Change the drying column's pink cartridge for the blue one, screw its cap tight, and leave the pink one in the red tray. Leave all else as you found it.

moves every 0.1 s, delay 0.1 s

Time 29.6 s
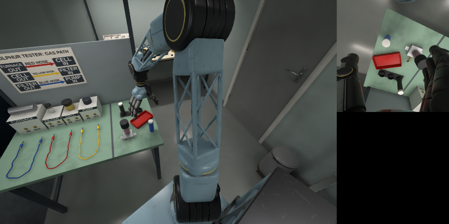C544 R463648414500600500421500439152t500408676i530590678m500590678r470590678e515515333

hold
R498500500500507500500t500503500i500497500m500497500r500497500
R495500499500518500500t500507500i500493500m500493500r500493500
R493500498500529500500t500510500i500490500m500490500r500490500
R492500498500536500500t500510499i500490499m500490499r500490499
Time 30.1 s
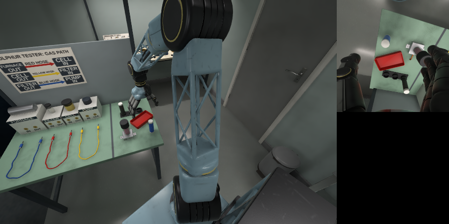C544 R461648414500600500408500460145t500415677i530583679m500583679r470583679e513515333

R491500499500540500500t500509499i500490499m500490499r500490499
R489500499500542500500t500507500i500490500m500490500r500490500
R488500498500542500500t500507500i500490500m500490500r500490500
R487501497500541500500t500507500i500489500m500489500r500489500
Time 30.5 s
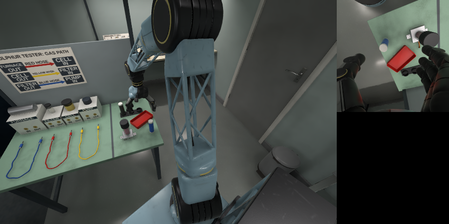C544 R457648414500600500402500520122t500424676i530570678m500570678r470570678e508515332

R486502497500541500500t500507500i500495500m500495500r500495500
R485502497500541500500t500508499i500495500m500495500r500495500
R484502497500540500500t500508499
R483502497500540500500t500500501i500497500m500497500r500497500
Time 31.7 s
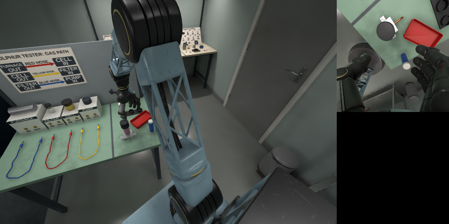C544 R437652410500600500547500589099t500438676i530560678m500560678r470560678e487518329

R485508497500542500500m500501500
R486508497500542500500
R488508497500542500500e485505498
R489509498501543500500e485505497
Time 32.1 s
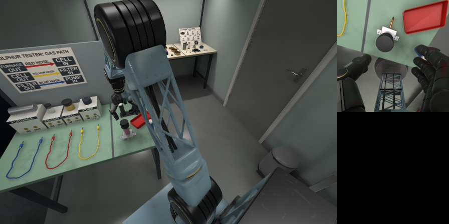C544 R431656409500600499590500544099t500438676i530560678m500560678r470560678e480521328

R490509498501543500500
R491509498500544500500
R492509499500545500500
R494507499500545500500
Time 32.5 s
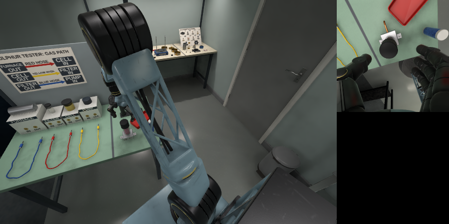C544 R427660408500600499598500479099t500438676i530560678m500560678r470560678e472523326

R495506499500545500500
R496506499500543500500
R497506500501535500500
R499504499501525500500
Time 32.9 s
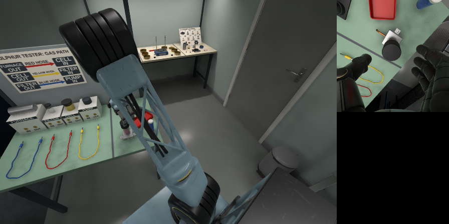C544 R425662408500600500567500426099t500438676i530560678m500560678r470560678e465525323

R500502500500512500500e491503495
Re495502498
hold
hold
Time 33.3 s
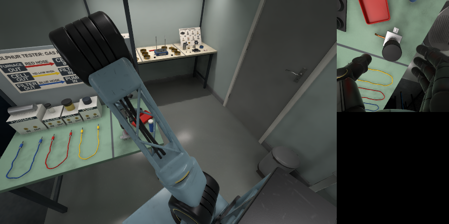C544 R425663408500600500559500419099t500438676i530560678m500560678r470560678e463526322

hold
R499508500t500501500i500499500m500499500r500499500
R498516501t500505500i500495500m500495500r500495500e487509503
R498524501t500508500i500492500m500492500r500492500e480513503
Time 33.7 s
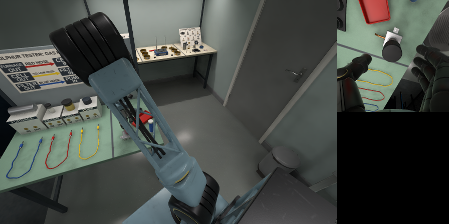C544 R424666408499600500559500419097t500439676i530559678m500559678r470559678e460528323

R498527500t500511500i500489500m500489500r500489500
R499523500i500489500m500489500r500489500
R501516500t500506500i500489500m500489500r500489500
R501508500t500506500i500489500m500489500r500489500
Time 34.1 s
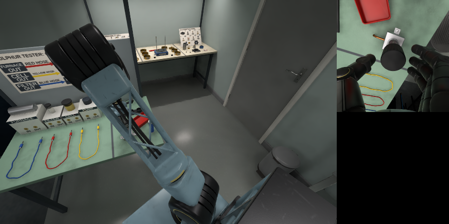C544 R424676408500600500559500419074t500449676i530546678m500546678r470546678e455532325

Rt500508500i500488500m500488500r500488500
Rt500510500i500488500m500488500r500488500
R500500499t500512500i500489500m500489500r500489500
Rt500512500i500495500m500501500r500495500
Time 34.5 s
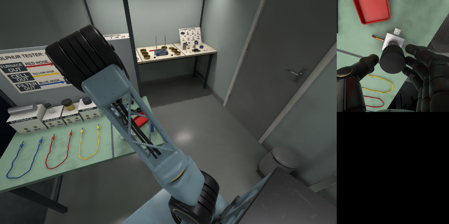C544 R424677408500600500559500419055t500458676i530532678m500536679r470532678e455533326

Rt500504499i500501500m500498499r500501500
Rt500510497i500496499m500491498r500496499
R501500500500499500500t500520493i500490497m500483496r500490497
R501500500500497500500t500529490i500485496m500479495r500485496
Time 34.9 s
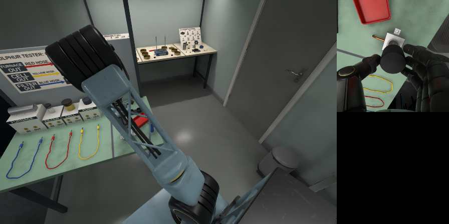C544 R424677408500600500559500420052t500462676i530527677m500537678r470527677e455533326

R501500500500495500500
R501499499500490500500t500530490i500489497m500475494r500491498
R501499499500484500500r500492498
R501499500500473500500i500491497r500493498
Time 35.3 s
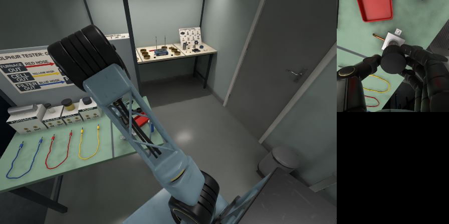C544 R424677408500600499570500428051t500463675i530523676m500537678r470521676e456533327

R501499499501463500500t500529491i500492498
R502499500501456500500
R502499500500451501500
R502499500500449501500t500528491m500476494r500494498
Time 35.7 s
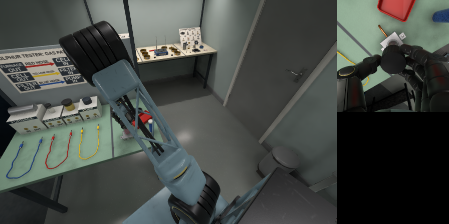C544 R424677408500600500598500481051t500463675i530523676m500537678r470522676e462531331

R502499500500449501500
R501499500500449500500t500527492i500493498
R501500501500449500500
R501500501500450501500
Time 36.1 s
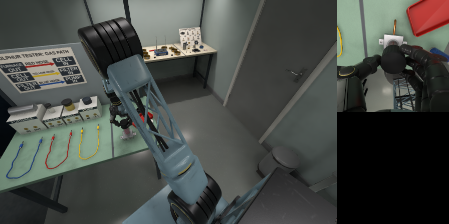C544 R424677408501600500584499554051t500463675i530523676m500537678r470522676e469529336

R501500501500450501500
R501500501500450501500t500526492e521499515
R501500501499450500500m500477494e521500516
R500500502499450500500
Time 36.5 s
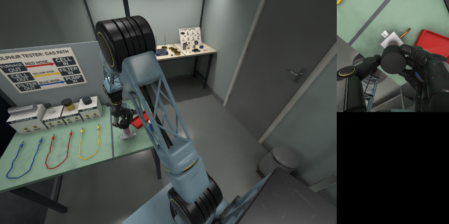C544 R424677408500600500526500597051t500463675i530523676m500537678r470522676e476529342

R500500502500449500500
R500500501500449501500
R500500501499450501500
R500500501499450500500
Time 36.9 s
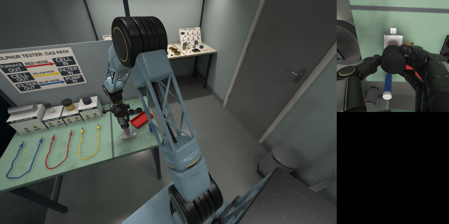C544 R424677408500600500453500588051t500463675i530523676m500537678r470522676e484529347

R500500501500450500500
R500500501500450500500
R499500501499450500500
R499500501499450500500
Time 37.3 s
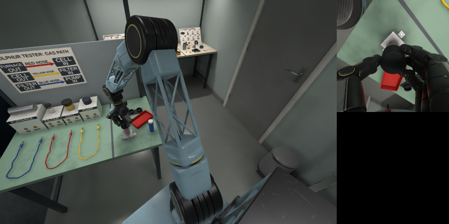C544 R424676409500600500405500532051t500463675i530523676m500537678r470522676e490530353

R499500500500450500500e519507517
R499500500500450500500
R499500500500450500500
R499500499500450500500
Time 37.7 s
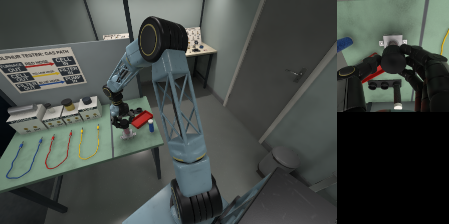C544 R424676409500600500409500459051t500463675i530523676m500537678r470522676e499533359

R499500499500451500500
R499500499500452499500
R500500499500453499500
R500500499500453500500
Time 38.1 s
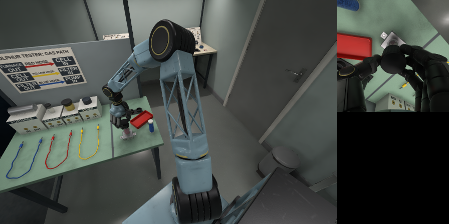C544 R424676409500600500459500409051t500463675i530523676m500537678r470522676e506537366

R500500499500452500500
R500500499500452500500e519514517
R500500499500453500500e519515518
R501500499500453500500e518515517
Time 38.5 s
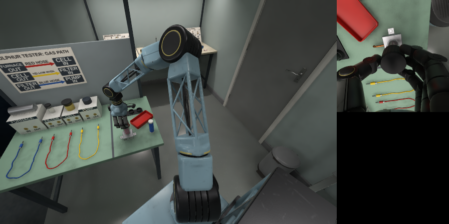C544 R424676408500600500528500404051t500463675i530523676m500537678r470522676e513543373

R501500499500454500500e518517516
R501500499500462500500e518519516
R501500499500472500500e514515513
R501500499500485500500
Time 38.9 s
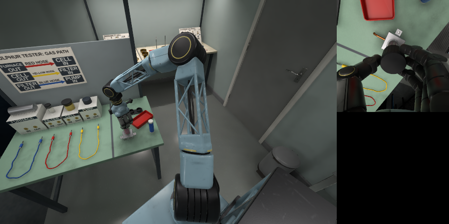C544 R424676408500600500576500435051t500463675i530523676m500537678r470522676e520550379

hold
hold
R501500500500502500500t500519496i500495499m500483497r500496499
R501500500500503500500t500505499i500499500m500495500r500499500
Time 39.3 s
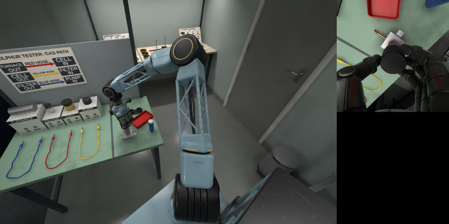C544 R424676408500600500578500438051t500463675i530523676m500537678r470522676e521551380

R501500500500504500500t500499500i500501500m500501500r500501500
R501500500500504500500
R501500500500505500500i500501500r500501500
R501500500500507500500t500500499i500502500m500501500r500501500
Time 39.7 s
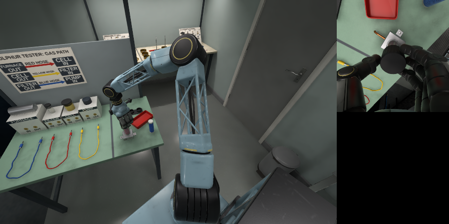C544 R424676408500600499574500433055t500461675i530523676m500539678r470523676e520550379

R501500500501510500500t500497500i500505500m500503500r500504500
R500500500501516500500t500493500i500513501m500507500r500512501
R500500500500526500500t500489500i500518501m500507499r500522501
R500500499500535500500t500493500r500518501
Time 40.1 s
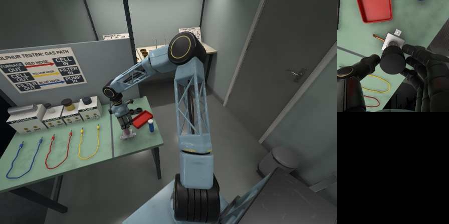C544 R424676408500600500555500417066t500455675i530535677m500544678r470534677e517547377

R500500500500541500500t500498501m500501500r500509501
R499500499500545500500m500498501
R500499500500547500500t500503500m500497500e486487486
R500499500500547500500t500502500i500501501m500498500
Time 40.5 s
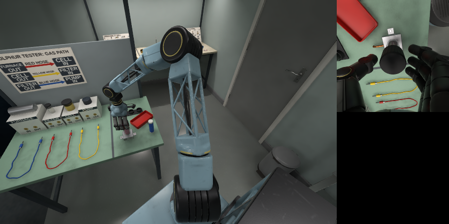C544 R424676408500600500493500400069t500453676i530543677m500545678r470544678e511541371

R500499500500547500500
R500500500500548500500
R500500500500549500500
R501499500500550500500
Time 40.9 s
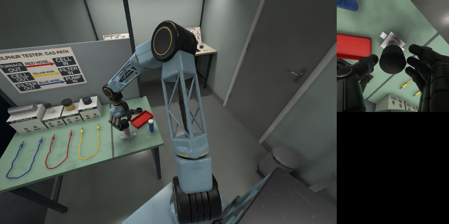C544 R424676409500600500429500430067t500454676i530544678m500544678r470544678e503536364

R500499500500550500500
R500499499500549500500
R500500500500549500500
R501500500500549500500e485495487
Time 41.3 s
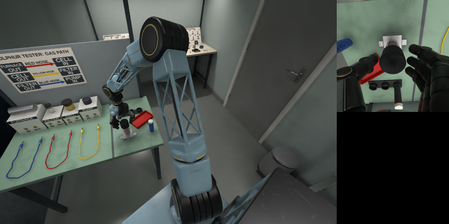C544 R424676409500600500400500497067t500454676i530543678m500544678r470544678e496532357

R500500500500549500500e485496488
R500500500500549500500e484495487
R500500499500549500500e483495487
R501500499500549499500e484496487
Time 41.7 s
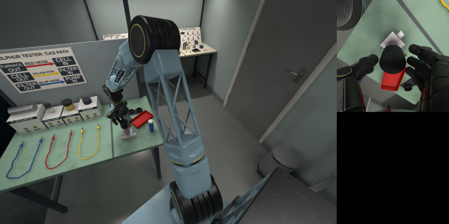C544 R424676409500600500424500565067t500454676i530543678m500544678r470544678e489530351

R501500500500549500500e484497487
R500500500500549500500
R500499500500549500500
R499499500500549500500
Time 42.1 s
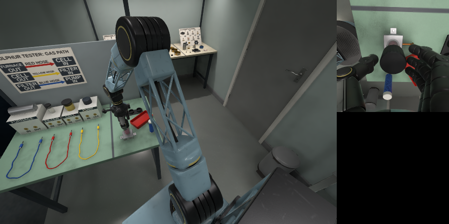C544 R424676408500600500488500599067t500454676i530543678m500544678r470544678e482529346

R499499500500549500500
R500500500500549500500
R500500500500549499500
R500500500500550499500
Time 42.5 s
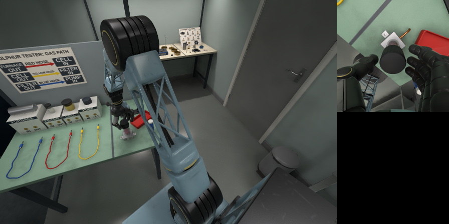C544 R424676408500600499558501581067t500454676i530543678m500544678r470544678e475529340

R500500500500550500500
R500500500501549500500e487501489
R500500500501549500500
R500500500500549500500
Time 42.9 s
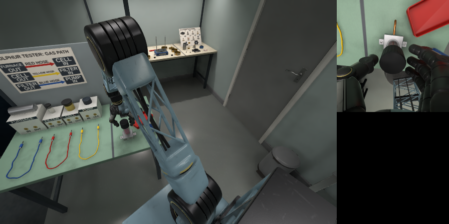C544 R424676408500600500598500520067t500454676i530543678m500544678r470544678e468529335

R500500500500549500500
R500500500500549499500
R500500500500549499500
R500500500500545500500
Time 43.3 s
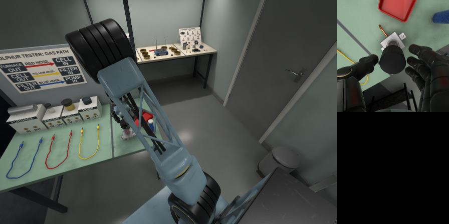C544 R424676408500600500586500448067t500454676i530543678m500544678r470544678e461531330

R500501500500537500500
R500500500500526500500
R500500500500512500500
hold
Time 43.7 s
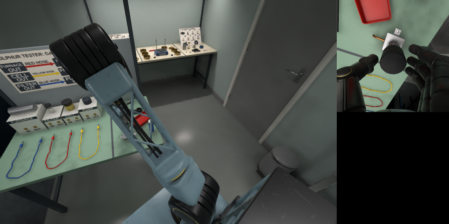C544 R424676408499600500559500419067t500454676i530543678m500544678r470544678e457532327

hold
hold
R500500500500499500500t500503500i500497500m500497500r500497500
R500500500500498500500t500506500i500493500m500494500r500494500
R500500500500496500500t500509500i500490500m500491500r500491500
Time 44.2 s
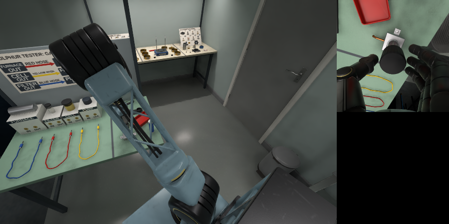C544 R424676408499600500559500420064t500455676i530542678m500542678r470542678e456532327

R500500500500494500500t500511500i500494500m500489500r500489500
R500500500500490500500t500505500i500494500m500499500r500495500
R500500500500485500500t500499500i500495500r500496500
R500500499500475500500t500506499i500497499m500495499r500499500
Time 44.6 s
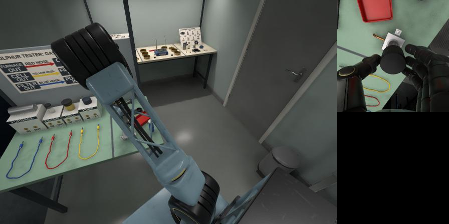C544 R424676408500600500569500427054t500461676i530533678m500538679r470533678e458532328

R500500499500465500500t500512497i500496498m500492498r500497499
R500499500500457500500t500517496i500495498m500490498r500495498
R501499500500452500500t500515496
R501499500500450500500t500515496i500496500m500488498r500496499e520496514
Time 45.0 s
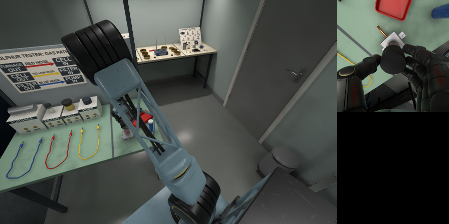C544 R424676408500600500597500474052t500463676i530528677m500538678r470529677e464530332

R502499500500450500500m500487498e521496515
R502499500500450500500
R501499500500450501500
R501499501500450501500
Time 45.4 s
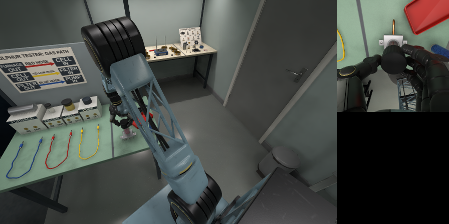C544 R424676408501600500588499547052t500464676i530526677m500539678r470526676e471529338

R502499501500451501500
R501499501500451500500
R501499501499450500500
R501499501499450500500
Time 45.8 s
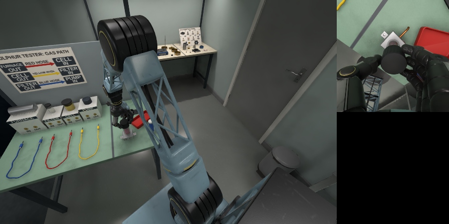C544 R424676408501600501534499594051t500464676i530526677m500539679r470526676e478528342

R500499501499450501500
R500499501500450501500
R500499502500450500500e519503516
R499499501500451500500
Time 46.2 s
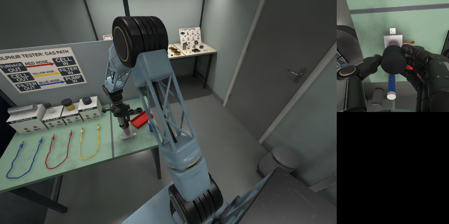C544 R424676408500600501460499592052t500464676i530526677m500539679r470526676e485529348

R499499501499451500500
R499499501499450500500
R499499501499450500500
R499499500500450500500
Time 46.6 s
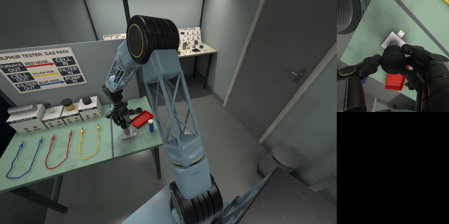C544 R424676408500600500409500541051t500464676i530526677m500539679r470526676e492531354

R498499500500450500500
R498499499499450500500
R498499499499450500500
R498499499500450500500e519510517
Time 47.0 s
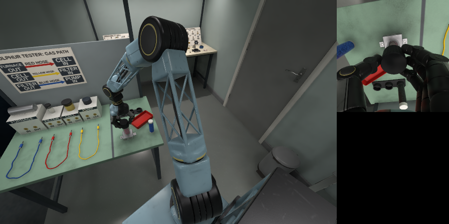C544 R424676408500600500405500468051t500464676i530526677m500539679r470526676e500534360

R498499499500451500500e519510517
R499499498500452500500e518511516
R499499498500452500500
R499500498500452500500
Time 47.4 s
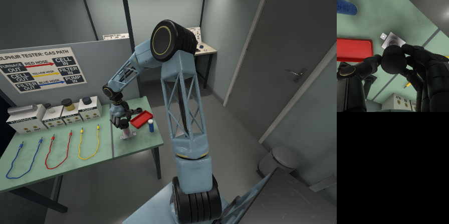C544 R424676409500600500451500413051t500464676i530526677m500538679r470526676e508538367

R499500498500453500500
R500500498500453500500
R500500498500452500500
R500500498500452499500t500514497i500498499
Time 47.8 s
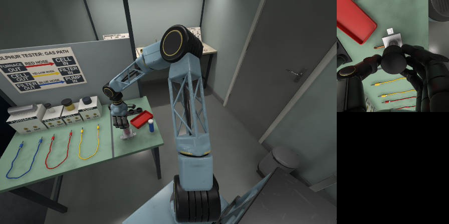C544 R424676409499600500520500402051t500464676i530526677m500538679r470526676e515544374

R500500498500455500500e516517516
R501500498500462500500e515515514
R502500499500472500500e511511510
R501500499500485500500
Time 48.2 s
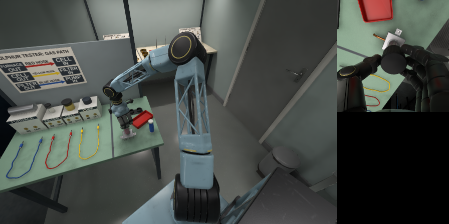C544 R424676408500600500573500431052t500463676i530525676m500538679r470526676e520550379

hold
hold
Rt500513497
R501500499500502500500t500506499i500499500m500494499
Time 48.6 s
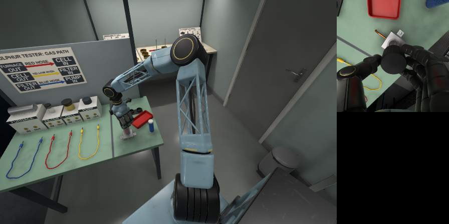C544 R424676409500600500578500438051t500464676i530525676m500538679r470526676e521551380

R501500499500503500500t500499500i500501500m500500501
R501500499500504500500m500501500r500501500
R501500500500506500500
R501500500500511500500t500500499i500502500m500501500r500502500
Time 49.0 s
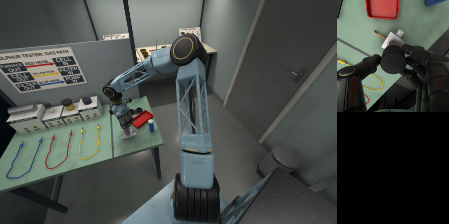C544 R424676408499600500575500434055t500461676i530526677m500540679r470527676e521550379

R501500500500516500500t500499500i500502500m500502500r500503500
R500500499500525499500t500495500i500507501m500505500r500507501
R500500499500535499500t500491500i500514501m500508499r500513501
R500499499500542500500t500491500i500514501m500505499r500513501
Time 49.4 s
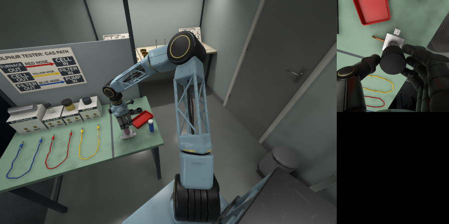C544 R424676408500600500546500411064t500457676i530533677m500544679r470534677e516546375

R500499500500546500500t500496500r500509501e487486486
R500499501500547500500t500501500m500499500r500505501
R500500500500547500500t500502500i500502500m500498500
R500500499500547500500m500497500
